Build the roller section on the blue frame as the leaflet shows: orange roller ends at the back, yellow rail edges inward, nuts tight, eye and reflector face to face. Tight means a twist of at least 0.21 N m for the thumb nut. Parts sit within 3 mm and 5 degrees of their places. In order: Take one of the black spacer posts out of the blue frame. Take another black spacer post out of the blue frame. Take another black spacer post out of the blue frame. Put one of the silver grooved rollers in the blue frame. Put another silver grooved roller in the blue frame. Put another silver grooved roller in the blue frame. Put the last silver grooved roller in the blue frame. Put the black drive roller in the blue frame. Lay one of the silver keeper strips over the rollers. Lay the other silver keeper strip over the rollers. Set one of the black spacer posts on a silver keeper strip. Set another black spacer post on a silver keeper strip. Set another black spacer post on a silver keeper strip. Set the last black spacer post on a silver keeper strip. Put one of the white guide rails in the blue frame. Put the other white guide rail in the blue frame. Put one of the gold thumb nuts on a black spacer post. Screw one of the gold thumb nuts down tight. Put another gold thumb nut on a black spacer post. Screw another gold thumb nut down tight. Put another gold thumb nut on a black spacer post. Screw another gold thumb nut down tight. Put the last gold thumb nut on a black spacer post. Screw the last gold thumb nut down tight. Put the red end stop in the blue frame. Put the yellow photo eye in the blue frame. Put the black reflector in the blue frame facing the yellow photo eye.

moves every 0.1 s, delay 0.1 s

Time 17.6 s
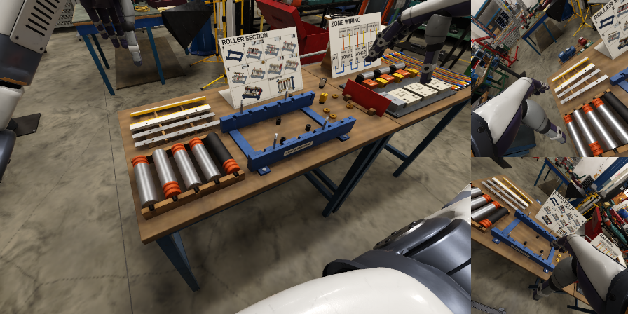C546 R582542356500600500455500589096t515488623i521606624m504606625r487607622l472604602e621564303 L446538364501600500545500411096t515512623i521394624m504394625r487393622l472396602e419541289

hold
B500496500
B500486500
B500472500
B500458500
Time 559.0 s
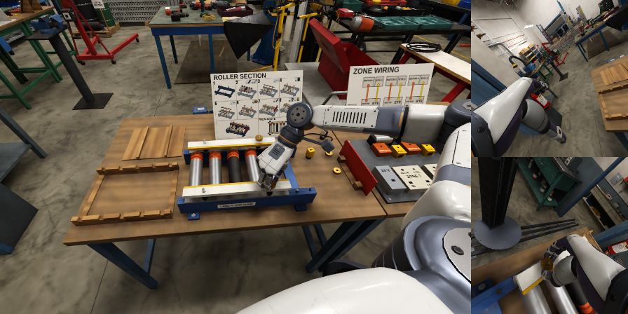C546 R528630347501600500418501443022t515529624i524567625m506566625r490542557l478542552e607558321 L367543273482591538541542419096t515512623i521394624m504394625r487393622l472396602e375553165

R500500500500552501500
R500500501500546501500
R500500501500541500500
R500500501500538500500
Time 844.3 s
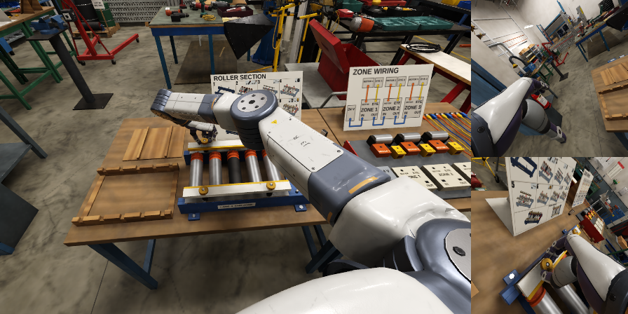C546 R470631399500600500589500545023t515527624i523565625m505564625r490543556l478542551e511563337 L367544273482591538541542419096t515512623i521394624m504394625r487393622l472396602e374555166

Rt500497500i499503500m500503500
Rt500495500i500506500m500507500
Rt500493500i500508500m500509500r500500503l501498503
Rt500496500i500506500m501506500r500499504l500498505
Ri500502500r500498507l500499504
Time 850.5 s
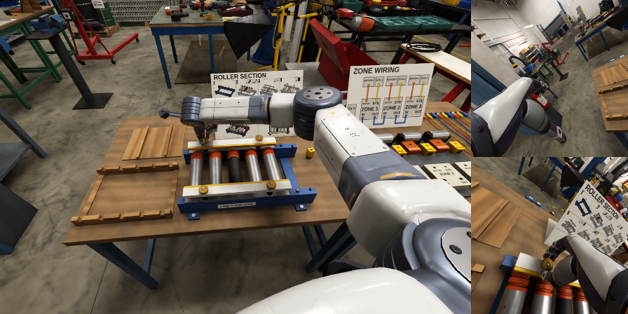C547 R469630398498600500522500598022t516527624i524564626m506565626r490542556l478541551e544564345 L367543273482591538541542419096t515512623i521394624m504394625r487393622l472396602e374555166

R501501498500551498500
R501502498500545498500
R501501498499537499500
R500501498499527500500
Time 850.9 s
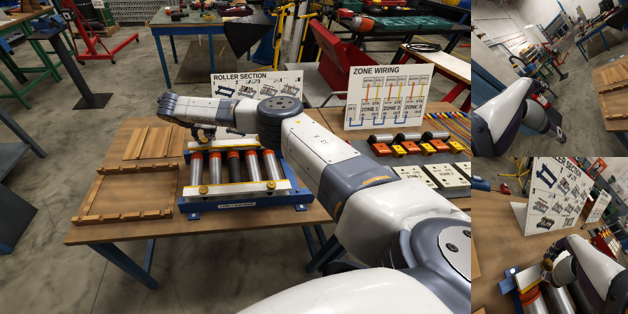C547 R470630399499600501577500564022t516527624i524564626m506565625r490542556l478541551e524568341 L367543273482591538541542419096t515512623i521394624m504394625r487393622l472396602e374555166

R500501499499519500500
R500501498499510499500
hold
hold
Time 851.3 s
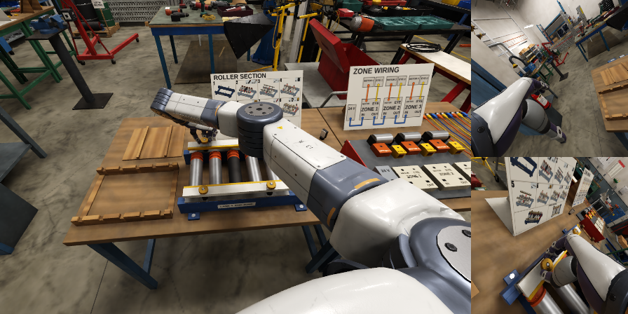C547 R470630399500600500589500545022t516527624i524564626m506565625r490542556l478541551e513569337 L367543273482591538541542419096t515512623i521394624m504394625r487393622l472396602e374555166

hold
Rt499512497i499493498m500494498r500501499
Rt500505499i499497499m500497499r500501500
Rt500499500i500501500m500501500r500499500
Rt500497500i500503500m500503500r500499500
Rt500495500i500505500m500505500
Rt499492500i499509500m500508500r500500503l500499503
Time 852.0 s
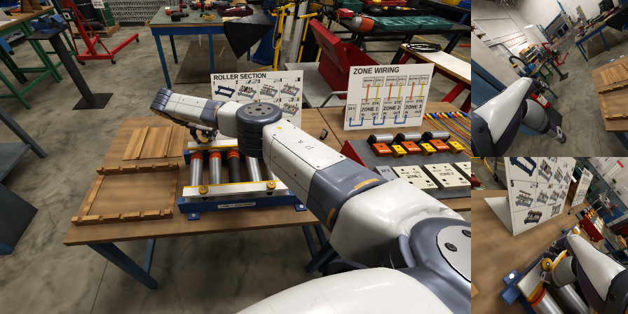C546 R470630398500600500590500545027t517524624i525567626m506567626r490542556l478541551e512569337 L367543273482591538541542419096t515512623i521394624m504394625r487393622l472396602e374555166

Rt499496500i499509500m500506500r500499504
Ri499504500r500499507l501498506
R500500501500499500500l500499504
R500500501500494500500r500500504l500500502e510496505
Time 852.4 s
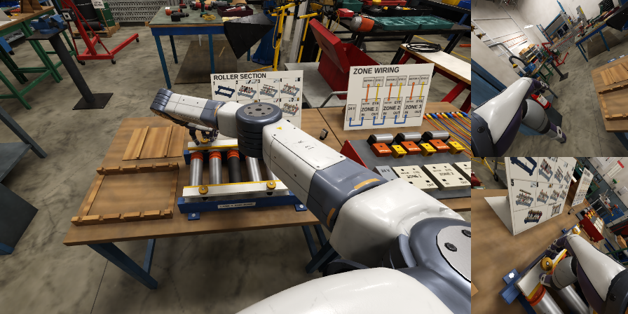C546 R470630398500600500589500545040t516519624i523575626m507574626r490540562l478540555e512569337 L367543273482591538541542419096t515512623i521394624m504394625r487393622l472396602e374555166

R500499500500486500500r500500502l500500502 Le501498499
R501499500500476500500r500500502
R501499500500467501500r500500502
R502501499500459501500l501500502
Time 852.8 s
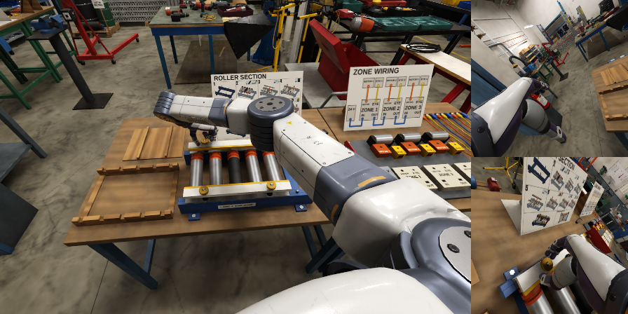C546 R470631398500600500576500565039t516520624i523574626m507574626r490540565l478539558e519567340 L367544273482591538541542419096t515512623i521394624m504394625r487393622l472396602e374555166

R501500500500453500500
R500500500500449500500
R500500500500448500500
R500499500500448501500e548494503
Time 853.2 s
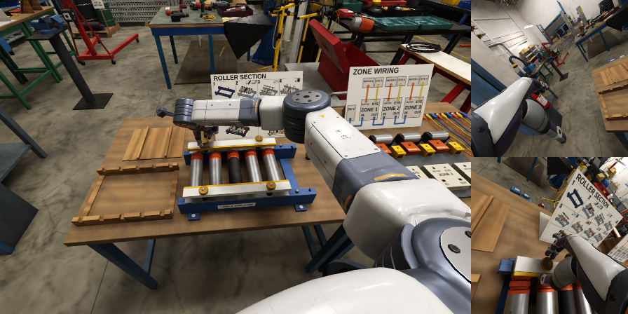C547 R470631398501600500521500598039t516520624i523574626m507574626r490540566l479539559e539566345 L367544273482591538541542419096t515512623i521394624m504394625r487393622l472396602e374555166

R500500500500448501500
R500500501500450501500
R500499501500453501500e524493499
R500500502500457501500 Le501497498
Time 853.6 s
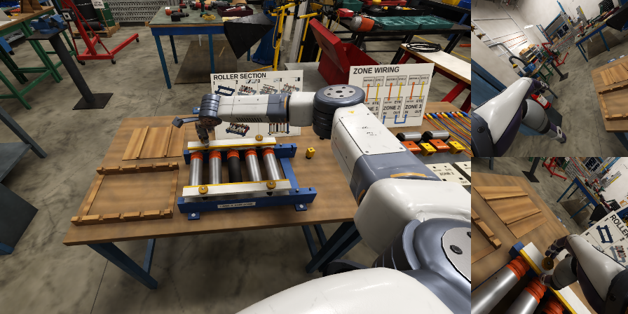C546 R470630398501600500461500592039t516520624i523574626m506574626r490540566l479539559e555563345 L367543273482591538541542419096t515512623i521394624m504394625r487393622l472396602e374555166

R500499502500461501500
R500499502500464501500
R500500502500465500500
R499500502500464500500
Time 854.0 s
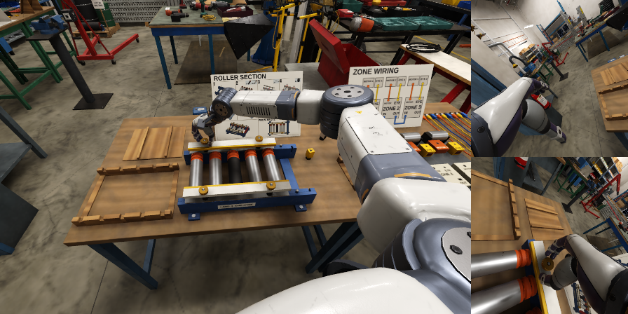C546 R470631398500600500415500553039t516520624i523574626m507574626r490540566l479539559e559563345 L367544273482591538541542419096t515512623i521394624m504394625r487393622l472396602e374555166

R498500501500463500500e483526498
R499500500500462501500
R500501499500463500500
R500499500500468500500
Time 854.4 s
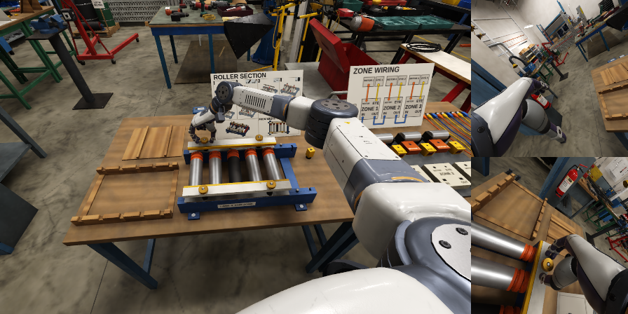C547 R470630398500600500400500505039t516520624i523574626m507574626r490540566l479539559e553571344 L367543273482591538541542419096t515512623i521394624m504394625r487393622l472396602e374555166

R500500500500475500500
R500499500500484500500
hold
R501499500500498499500
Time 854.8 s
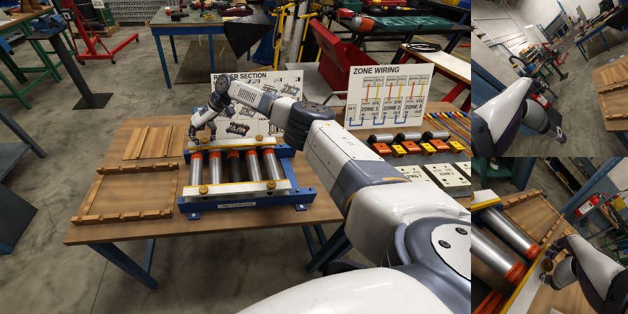C546 R470630398500600500403500475039t516520624i523574626m507574626r490540566l479539559e541572344 L367543273482591538541542419096t515512623i521394624m504394625r487393622l472396602e374555166

hold
hold
Rt499505500i500494500m500494500
hold
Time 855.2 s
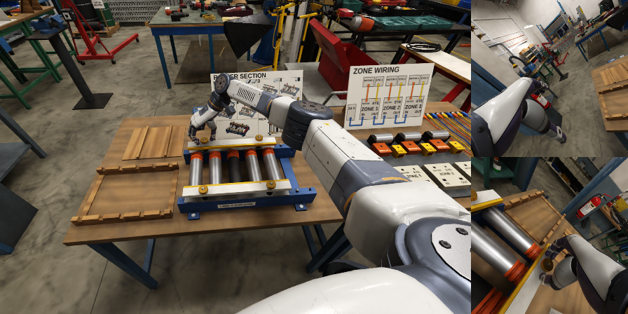C546 R470629398500600500403500475039t516520624i523574626m507574626r490540566l479539559e540571344 L367543273482591538541542419096t515512623i521394624m504394625r487393622l472396602e374555166

Ri500494500m500494500
Rt500504500i500493500m500494500
Rt500504500i500494500m500494500
Rt500504500i500493499m500499499
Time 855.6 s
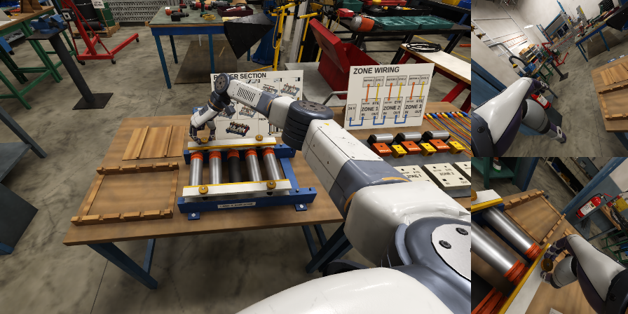C546 R470629398500600500403500475026t515525624i523566626m507567626r490540566l479539559e540571344 L367543273482591538541542419096t515512623i521394624m504394625r487393622l472396602e374555166

R501501501500502500500i500497499m500497499
R501501501500508500500t501508498i500495498m500495498r500500498l500500498
R501501501500517500500t501513497i499494498m499493498r500500497
R501501500500527500500t501514496i499493498m499493497l501500497
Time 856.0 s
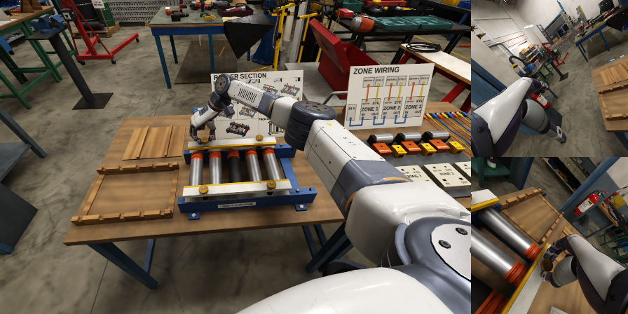C546 R470630398501600500402501479024t515526625i524565626m507566626r490541566l479539559e542572344 L367543273482591538541542419096t515512623i521394624m504394625r487393622l472396602e374555166

R501501500500534500500i498493498m499492497r500500497
R501501500500537501500r500500497l501500498
R501501501501538501500i499492498l500500498e526486500
R501501501501538500500t502512497r500500497l500500498
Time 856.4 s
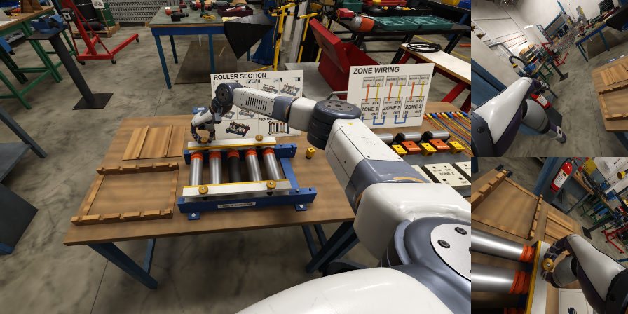C546 R470630398500600500404500526023t514527624i524564626m506566625r490540562l479539556e555571344 L367543273482591538541542419096t515512623i521394624m504394625r487393622l472396602e374555166

R501501500500538500500e510488501
R502501500500538500500r500501497l500501498
R502501500500539500500
R502501500500542500500
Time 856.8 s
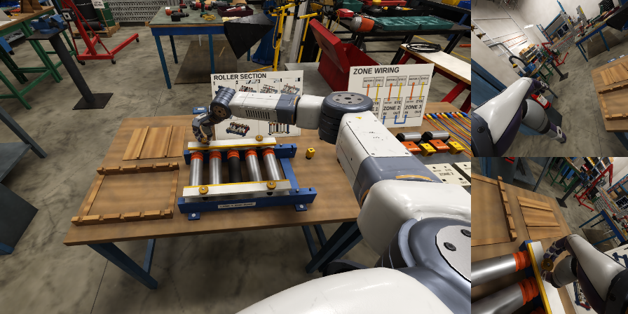C547 R470630398500600500429500571022t515527624i525564626m506566625r490541559l479540553e560567344 L367543273482591538541542419096t515512623i521394624m504394625r487393622l472396602e374555166

R501501499500546499500m500492497r500501498l500501498
R501501499500550499500
R501502499500552499500e462503501
R501502499500552499500
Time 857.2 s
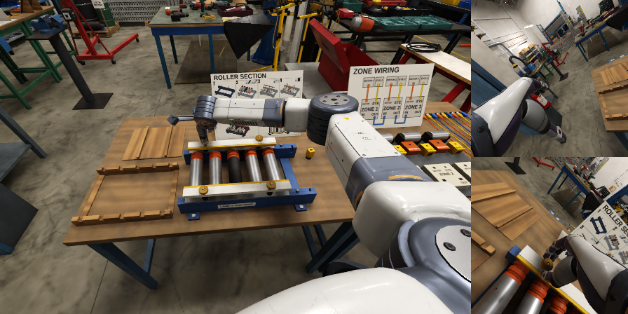C547 R469630398499600500485500599022t515528624i525564626m506566625r490542557l478541551e553568344 L367543273482591538541542419096t515512623i521394624m504394625r487393622l472396602e374555166

R501502499500553499500i498491497r500501499
R501502499499554499500
R500502499499551499500e443504490
R500501498499545498500
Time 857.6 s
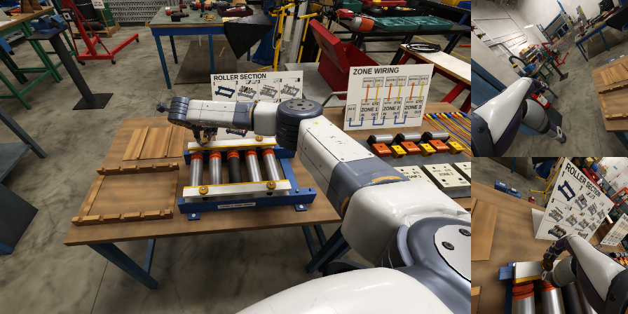C546 R470631399498600500554501584022t515527624i525564625m506565625r490542556l478541551e535570343 L367543273482591538541542419096t515512623i521394624m504394625r487393622l472396602e374555166

R500501498500537498500
R500501498500529499500
R501501498499520500500
R501501498499510500500
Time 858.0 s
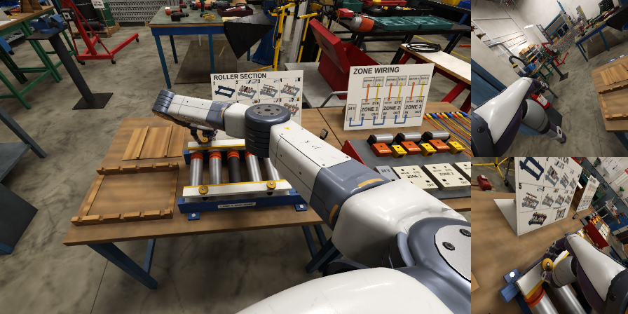C547 R470630398500600501587500550022t515527624i524564625m506565625r490543556l478541551e517570338 L367543273482591538541542419096t515512623i521394624m504394625r487393622l472396602e374555166

Ri498492498m500494498
hold
hold
Rt500512497i498493498m500495499
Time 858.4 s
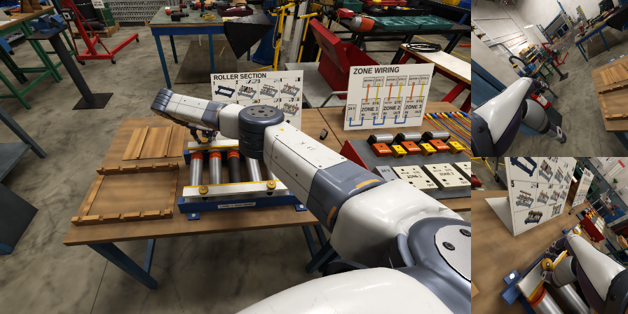C547 R470630398500600501589500545023t516527624i524564625m506565625r490543556l478541551e513570337 L367543273482591538541542419096t515512623i521394624m504394625r487393622l472396602e374555166

Rt500506499i499497499m500498499
Rt500499500i500501500m500501500
Rt500497500i500502500m500502500
Rt500495500i500504500m500504500
Rt499493500i500509500m500508500r500498502l500499502
Rt499496500i500509500m500506500r500498506l500498505
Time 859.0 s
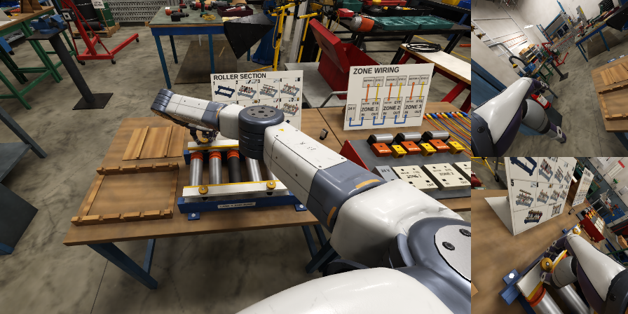C546 R470630398500600500589500545028t516524624i524567626m506567625r490543556l478541551e513570337 L367543273482591538541542419096t515512623i521394624m504394625r487393622l472396602e374555166

Ri500505500m500504500r500500505l500499504
Rr500499503
R500499500500495500500i499499500r500500502l500500502
R500499500500487500500
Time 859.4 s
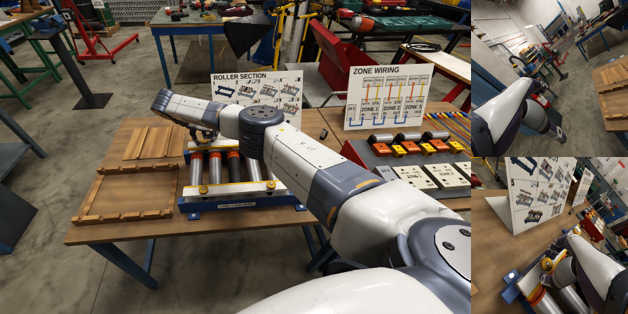C546 R470630398500600500589500546039t515519624i524575626m506573625r490541561l478540555e513570337 L367543273482591538541542419096t515512623i521394624m504394625r487393622l472396602e374555166

R500500500500477500500r500500502
R500501500500468500500r500500502l500500502e539498514
R501500500500460500500
R501500500500453500500r500500503l501499503
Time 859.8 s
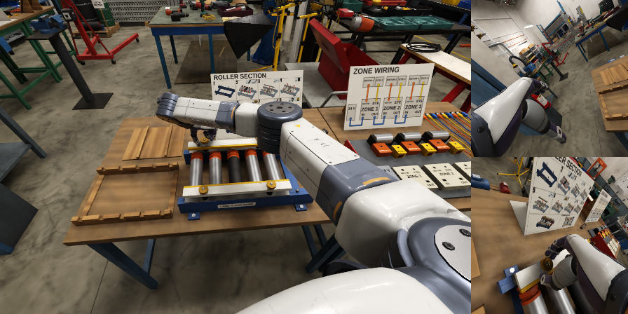C546 R470630398500600500568500573039t515519624i523574626m506573625r490541564l478540558e524570341 L367543273482591538541542419096t515512623i521394624m504394625r487393622l472396602e374555166

R501499500500449500500e554493509
R500500500500448501500
R500500500499448501500
R500501500499447501500e543495500
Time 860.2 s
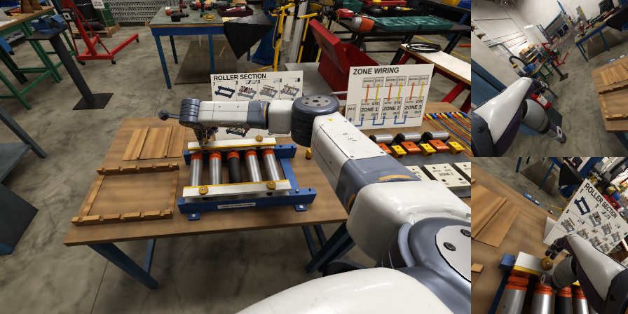C546 R470631398500600500515500599039t515519624i523574626m506573625r490540566l479539560e544569345 L367543273482591538541542419096t515512623i521394624m504394625r487393622l472396602e374555166

R500499500500449501500
R500499501500452501500e526492499
R500499501500456501500
R500498502500460501500
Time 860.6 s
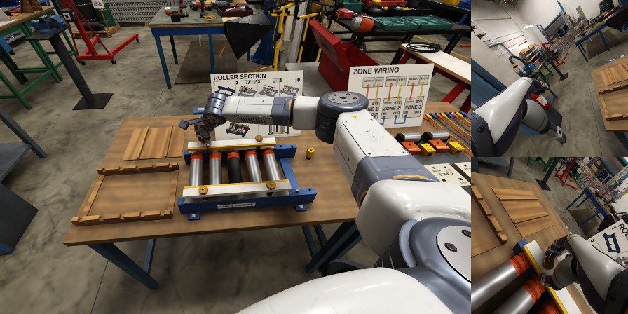C546 R470631397501600499441501581039t515519624i523574626m506573625r490540566l479539560e558566344 L367543273482591538541542419096t515512623i521394624m504394625r487393622l472396602e374555166

R500498502500462501500
R500499502500464501500
R499500501500463501500
R499499501500463501500
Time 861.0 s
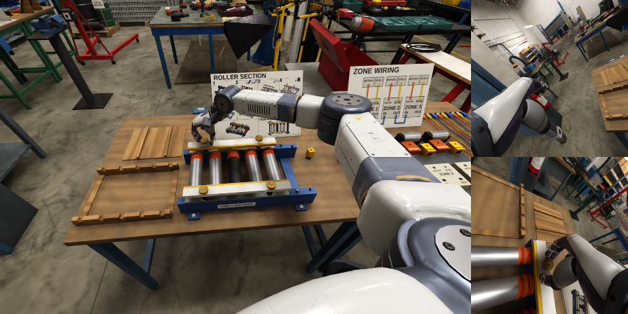C546 R470630398501600500409501541039t515519624i523574626m506573625r490540566l479539560e559567344 L367543273482591538541542419096t515512623i521394624m504394625r487393622l472396602e374555166

R499500501500462500500
R500500501500463500500
R499501500500468500500
R500501500500476500500
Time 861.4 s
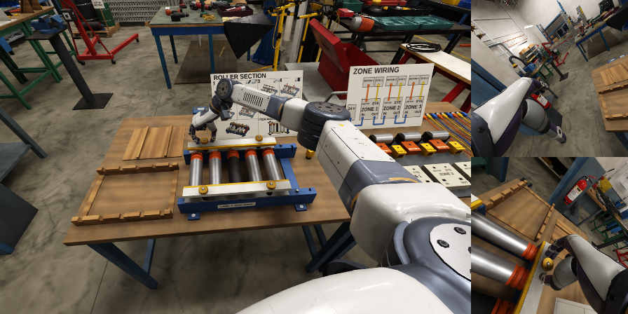C547 R470630398500600500400500492039t515519624i523574626m506573625r490540566l479539560e549572344 L367543273482591538541542419096t515512623i521394624m504394625r487393622l472396602e374555166

R500500500500485500500
hold
hold
hold
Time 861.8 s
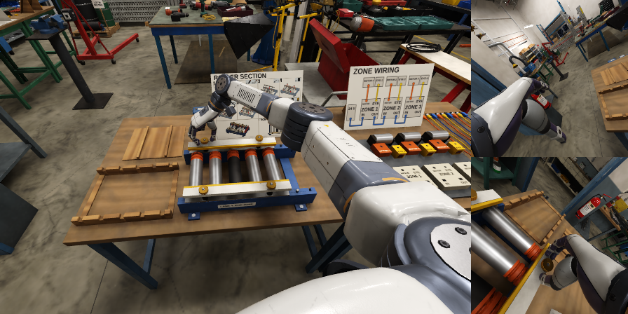C546 R470630398500600500403500474039t515519624i523574626m506573625r490540566l479539560e540572343 L367543273482591538541542419096t515512623i521394624m504394625r487393622l472396602e374555166

R500500500t500505500i500494500m500495500
hold
Ri500494500m500495500
Rt500504500i500494500m500495500
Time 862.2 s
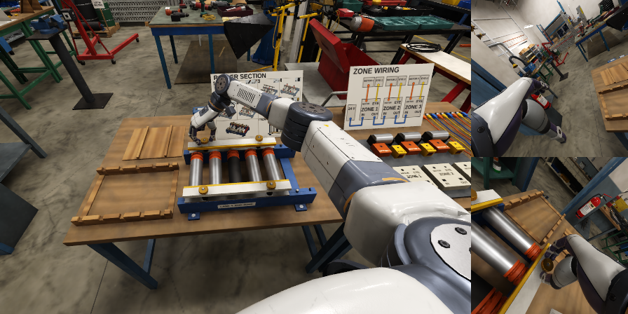C546 R470630398500600500403500475032t515523624i523570626m506570625r490540566l479539560e540572343 L367543273482591538541542419096t515512623i521394624m504394625r487393622l472396602e374555166

Rt500504500i500494500m500495500
Rt500504500i500494500m500495500
Rt500501499i500497499m500499499
Rt500507498i500496498m500497498r500500498l500501498
Rt501512497i499494498m500494498r500500497l500500497
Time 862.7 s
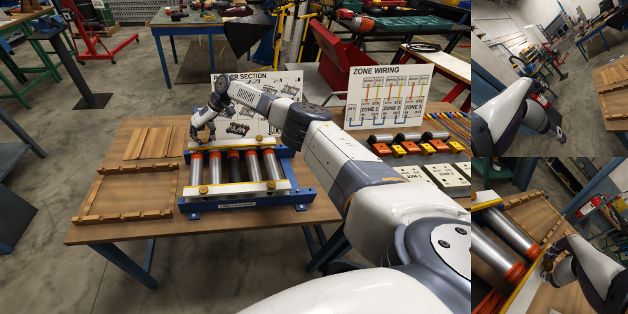C546 R470630398500600500403500475025t515525624i524565626m506566626r490540566l479539560e540572344 L367543273482591538541542419096t515512623i521394624m504394625r487393622l472396602e374555166

Rt501513497i499493498m500493498l501500497
R501500500501502500500t500509498i499494498m500495498r500500497l501500497
R501500500501509500500r500500497
R501501500500518500500l500500497
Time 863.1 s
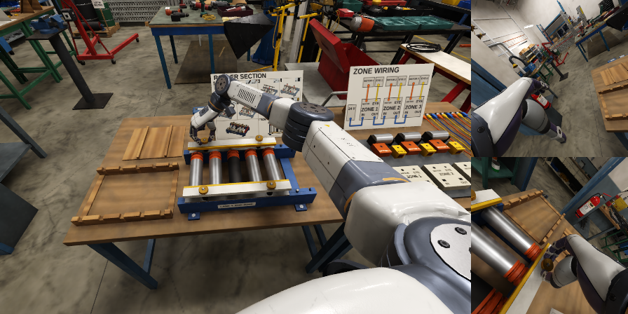C546 R470630398500600500403500477023t515527624i524564625m507566625r491540562l479539556e541572344 L367543273482591538541542419096t515512623i521394624m504394625r487393622l472396602e374555166

R501500500500528500500t501510498m499494498r499500497l500500498
R501500500500534500500t502512497i499493498m499493498l500500498e537493500
R502500500500537500500t503513497r500501497l500501498
R502500500500538501500i498492498r500501497
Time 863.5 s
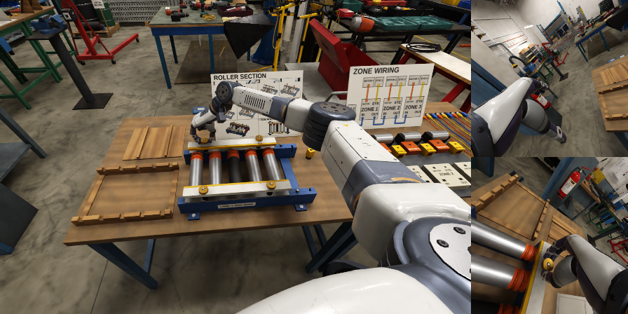C546 R470630398501600500401501515023t515527624i524565625m506566625r490540559l479539554e553572344 L367543273482591538541542419096t515512623i521394624m504394625r487393622l472396602e374555166

R501501500500539501500t502511497m500492497l500501498
R501501500500538500500r500501498l500501499
R501501500500538500500
R501501500500540500500
